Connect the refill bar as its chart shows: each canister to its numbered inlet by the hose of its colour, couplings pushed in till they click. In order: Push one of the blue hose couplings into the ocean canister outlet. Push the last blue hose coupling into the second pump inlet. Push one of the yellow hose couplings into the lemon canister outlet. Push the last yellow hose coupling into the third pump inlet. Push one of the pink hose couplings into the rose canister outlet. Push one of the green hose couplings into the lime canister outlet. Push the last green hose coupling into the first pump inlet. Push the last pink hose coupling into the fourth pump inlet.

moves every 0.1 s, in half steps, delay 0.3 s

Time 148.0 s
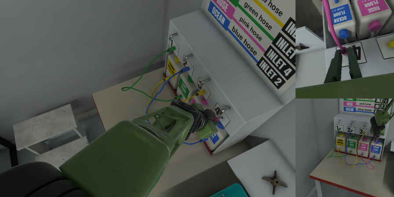C561 R559687323564572528459500591017e474558239

R507500502
R509500505
R512500505
R512500505
R514500507
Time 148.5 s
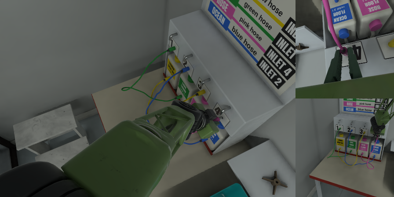C561 R560687324564572528459500591017e474559239

R514500507
R514498507
R515498509
hold
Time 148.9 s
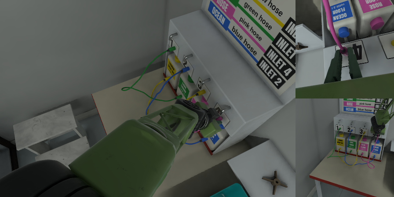C561 R562687324564572528460500592016e476559240

hold
hold
R509500505
hold
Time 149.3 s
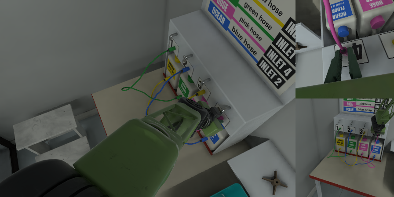C561 R563687325563572528460500592016e476560240

R511500507
hold
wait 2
R504500502
R498500501502500499514
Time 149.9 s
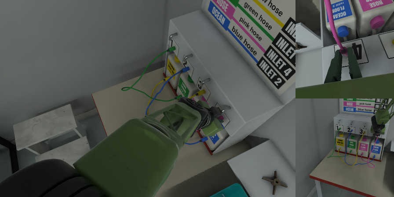C561 R563687325563572528460500592016e476560240

R498500501502500499513
R500500500
hold
R497496497
R484484493
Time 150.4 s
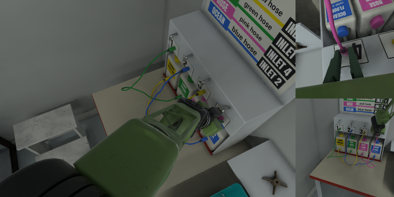C561 R563687325564572528460500592029e476560240

R469470487500500500523
R455462483
R448462481
R435456478
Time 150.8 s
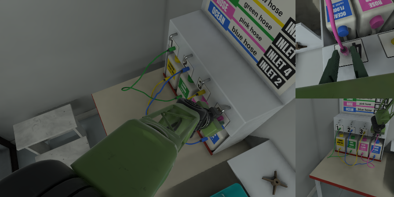C561 R561685324564572528460500591029e473557238

R426452475
R419450476
R419452476
R421452476
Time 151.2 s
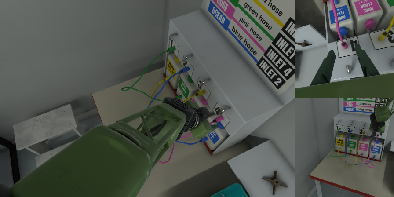C561 R548676320564571529460500591052e463548230

R425454478
R439464483
R457476486
R479488494
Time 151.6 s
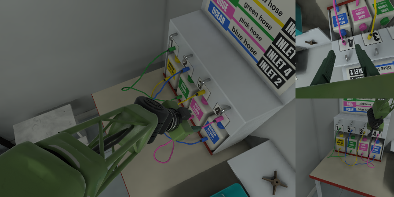C561 R531665315564571529459500591052e450539221

R493498498
hold
hold
hold
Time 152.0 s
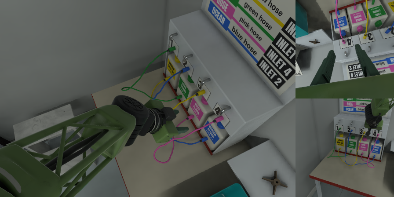C561 R523660312564571528460500591052e446537217

hold
hold
hold
hold
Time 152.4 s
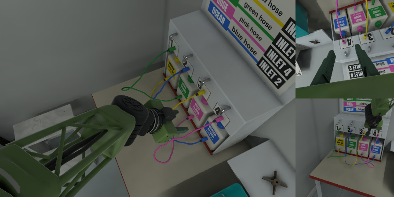C561 R523660312564572528460500591052e446537217

hold
hold
hold
hold
